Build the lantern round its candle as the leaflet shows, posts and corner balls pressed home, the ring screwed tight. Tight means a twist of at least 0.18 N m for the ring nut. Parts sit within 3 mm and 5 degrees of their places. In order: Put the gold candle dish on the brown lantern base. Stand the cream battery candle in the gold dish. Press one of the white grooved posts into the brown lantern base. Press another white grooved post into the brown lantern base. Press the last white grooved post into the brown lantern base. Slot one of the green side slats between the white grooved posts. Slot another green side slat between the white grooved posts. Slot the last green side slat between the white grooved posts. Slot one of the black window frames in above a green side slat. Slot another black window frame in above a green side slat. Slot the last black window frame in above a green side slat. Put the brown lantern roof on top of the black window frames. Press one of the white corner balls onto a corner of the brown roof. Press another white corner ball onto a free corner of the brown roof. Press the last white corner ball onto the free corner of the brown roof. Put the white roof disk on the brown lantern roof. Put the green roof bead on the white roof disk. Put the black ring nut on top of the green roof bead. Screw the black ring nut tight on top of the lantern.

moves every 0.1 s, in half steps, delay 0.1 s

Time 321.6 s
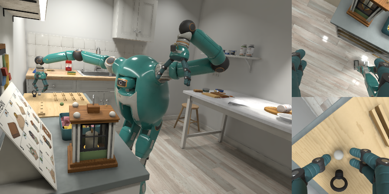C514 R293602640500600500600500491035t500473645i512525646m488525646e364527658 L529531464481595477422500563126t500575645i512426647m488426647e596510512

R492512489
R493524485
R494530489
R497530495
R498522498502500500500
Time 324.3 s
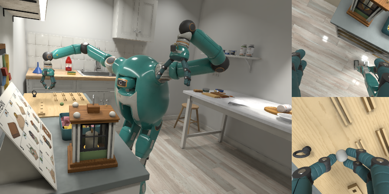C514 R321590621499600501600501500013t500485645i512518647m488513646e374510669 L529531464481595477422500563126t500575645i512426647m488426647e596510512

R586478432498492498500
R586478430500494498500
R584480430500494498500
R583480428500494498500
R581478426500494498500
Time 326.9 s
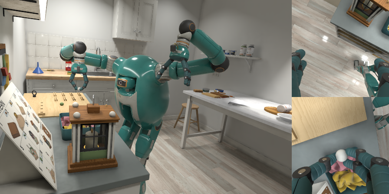C514 R403568538500600500598500520013t500485645i512518647m488512646e362524598 L529531464481595477422500563126t500575645i512426647m488426647e596510512

B502504500
B504509500
B507514500
B509519500
B511523500
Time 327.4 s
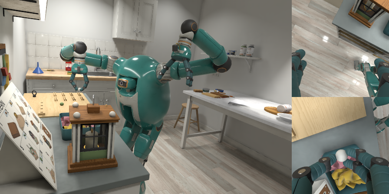C514 R406568533500600500598500520013t500485645i512518647m488512646e364525593 L532531459481595477422500563126t500575645i512426647m488426647e599510506

B512526500
Rt500509497i500488495 B514529499
B515532499
B516534500
B517536500
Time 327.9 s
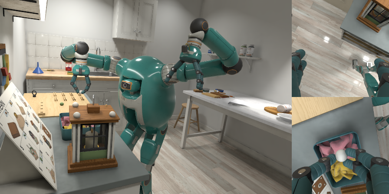C514 R414568514500600500598500519013t500484646i512517646m488512646e372525577 L541531440481595477422500563126t500575645i512426647m488426647e607510490

B518537500
B518537500
B518536500
B517536499
B516534499
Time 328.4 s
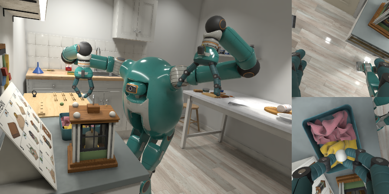C514 R423568496500600500598500519013t500484646i512517646m488512646e382525556 L549531422481595477422500563126t500575645i512426647m488426647e616510470

R500500500 B516532500
B515530500
B513527500
B511523500
B509519500
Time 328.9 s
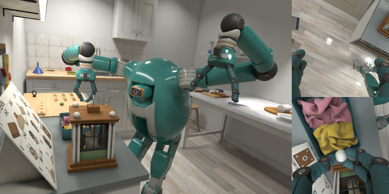C514 R430568480500600500598500519013t500484646i512517646m488512646e389525541 L557531406481595477422500563126t500575645i512426647m488426647e624510454

B507515500
B505511500
B503506500
hold
hold
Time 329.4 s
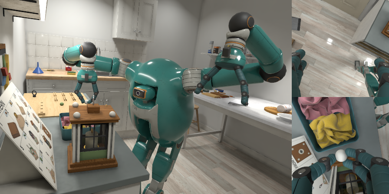C514 R433568475500600500598500519013t500484646i512517646m488512646e392525536 L559531401481595477422500563126t500575645i512426647m488426647e626510449

R505494497
R518486486
R533474471500498500500e519468463
R547464458500496500500e530456449
R561454447500494500500e543460430
